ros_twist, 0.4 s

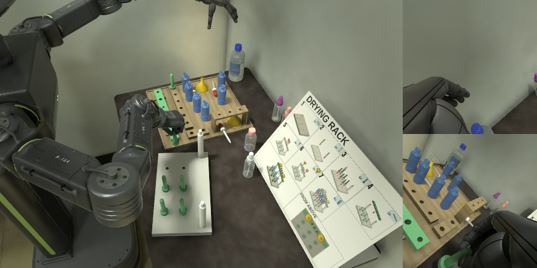R 455 -83 129, 5 7 -100, 94 35 7, 4, tips 12 31 104, 21 48 105, 5 46 105, -8 36 47, -18 35 43. L 712 259 281, 14 -28 -95, -98 8 -17, 81, tips 13 10 103, 18 -89 104, 3 -90 105, -11 -90 102, -24 -88 86. Base. Camera 383 -762 875, 15 65 -75, 97 -24 -1

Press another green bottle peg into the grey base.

right_twist: {linear: {x: 0.024, y: -0.125, z: -0.021}, angular: {x: 0.00, y: 0.00, z: 0.00}}
right_gripper: {position: 0.000}
right_thumb: {thumb_x: 0.000, thumb_y: 0.000, thumb_z: 0.000}
right_index: {index_x: 0.000, index_y: 0.000, index_z: 0.000}
right_middle: {middle_x: 0.000, middle_y: 0.000, middle_z: 0.000}
right_ring: {ring_x: 0.000, ring_y: 0.000, ring_z: 0.000}
right_little: {little_x: 0.000, little_y: 0.000, little_z: 0.000}
left_twist: {linear: {x: 0.000, y: -0.001, z: 0.000}, angular: {x: 0.00, y: 0.00, z: 0.00}}
left_gripper: {position: 0.081}
left_thumb: {thumb_x: 0.000, thumb_y: 0.000, thumb_z: 0.000}
left_index: {index_x: 0.000, index_y: 0.000, index_z: 0.000}
left_middle: {middle_x: 0.000, middle_y: 0.000, middle_z: 0.000}
left_ring: {ring_x: 0.000, ring_y: 0.000, ring_z: 0.000}
left_little: {little_x: 0.000, little_y: 0.000, little_z: 0.000}
cmd_vel: {linear: {x: 0.000, y: 0.000}, angular: {z: 0.000}}
